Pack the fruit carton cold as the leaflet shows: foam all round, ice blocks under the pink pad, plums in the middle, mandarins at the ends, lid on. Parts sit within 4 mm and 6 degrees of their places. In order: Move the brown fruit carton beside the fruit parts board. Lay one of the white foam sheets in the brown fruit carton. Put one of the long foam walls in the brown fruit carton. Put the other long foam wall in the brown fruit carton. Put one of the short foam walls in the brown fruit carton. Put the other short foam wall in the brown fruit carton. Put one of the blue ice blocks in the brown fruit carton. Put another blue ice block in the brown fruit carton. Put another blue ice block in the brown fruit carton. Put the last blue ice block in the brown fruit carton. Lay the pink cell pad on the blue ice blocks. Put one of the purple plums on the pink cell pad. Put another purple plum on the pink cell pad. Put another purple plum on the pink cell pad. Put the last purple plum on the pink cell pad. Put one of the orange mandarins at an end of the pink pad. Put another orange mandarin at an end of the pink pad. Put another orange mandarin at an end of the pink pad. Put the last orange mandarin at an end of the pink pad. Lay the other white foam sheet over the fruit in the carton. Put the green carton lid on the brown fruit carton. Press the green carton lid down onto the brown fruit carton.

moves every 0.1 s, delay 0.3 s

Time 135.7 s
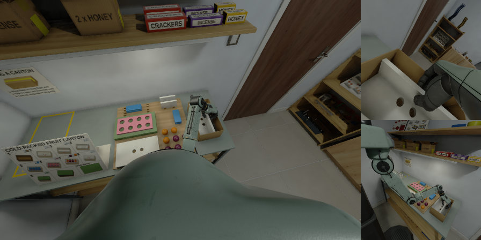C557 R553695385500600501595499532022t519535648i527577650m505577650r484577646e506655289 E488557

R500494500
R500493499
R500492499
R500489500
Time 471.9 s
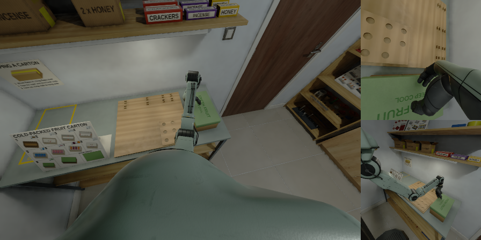C557 R528674400558581496429553546054t520519649i531593650m508593650r487548579e506640312 E488557

R512499503505512512500
R512499503505511512500
R512498502504511512500
R511499502504511512500
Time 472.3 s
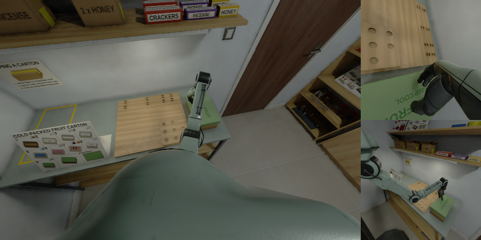C557 R533674402542591493431536563054t520519649i531593650m508593650r487548579e512640311 E488557

R512499502504511512500
R513499501504510511500
R512499501504509511500
R510500502503509510500
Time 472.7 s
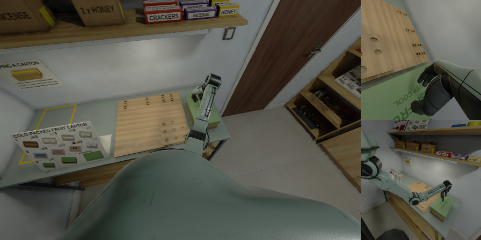C557 R537674403523597494438520576054t520519649i531593650m508593650r487548579e518640309 E488557

R509500501503508508500
R507499501503506507500
R505500500502504505500
R504500500501503503500
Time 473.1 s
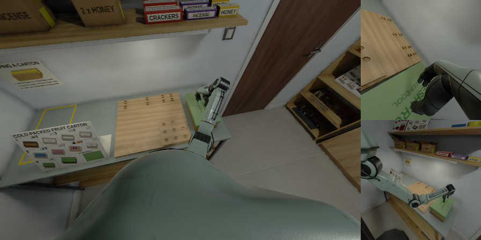C557 R541673404507600497447506585054t520519649i531593650m508593650r487548579e523641306 E488557

hold
hold
hold
R499503500t500504500i500496500m500497500
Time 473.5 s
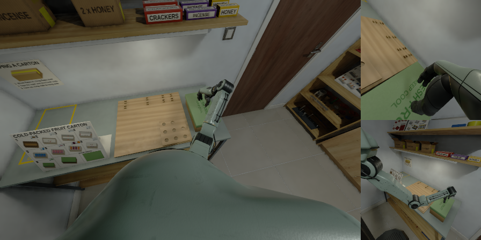C557 R543673404500600499452501588054t520519649i531593650m508593650r487548579e526641305 E488557

R500506500t500505500i500494500m500495500
R500508500t500505500i500494500
R500508500t500505500i500494500m500495500
R500509500t500504500i500494500m500495500
R500509500t499504500i500494500m500495500
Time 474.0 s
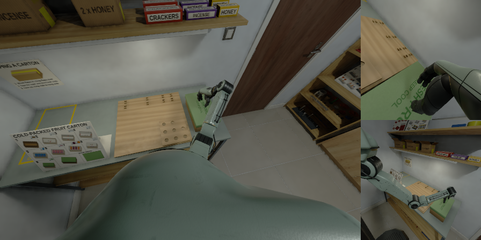C557 R543675404500600499452501588048t520522649i531589650m508590650r487548579e526642304 E488557

R500508500t499504500i500494500m500495500
R500508500t500505500i500494500m500495500
R500508500t500505500i500494500m500495500
R500507500t500505500i500494500m500495500
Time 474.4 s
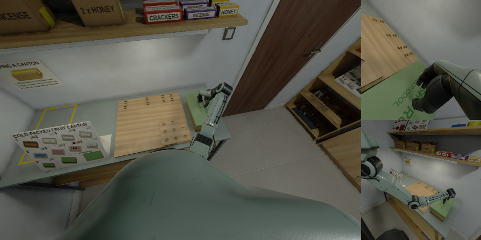C557 R543679404500600499452501588037t520527649i531582650m508584650r487548579e525642304 E488557

R500506499t500505500i500494500m500495500
R499505499t500505500i500493500m500495500
R500504500t500505500i500493500m500495500
R500504500t500506499i500493499m500495500
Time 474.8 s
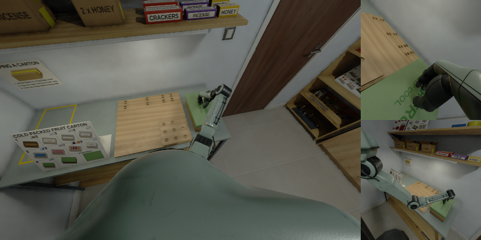C557 R543682404500600499452501588024t520533649i531575650m508578650r487548579e525643303 E488557

R500505500t500506499i500493499m500495500
Rt500506500m500495500
R499505501t500505500m500495500
Rt500505500m500495500
